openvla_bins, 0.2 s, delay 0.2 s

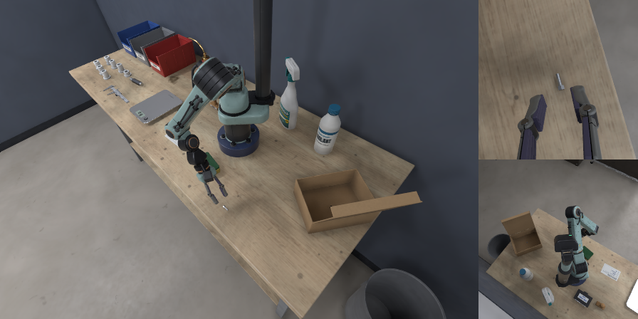R -65 116 750, 39 81 43, -74 56 -38, 27. Camera 701, -8 -63 -77

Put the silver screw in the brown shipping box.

130 134 134 128 127 127 75
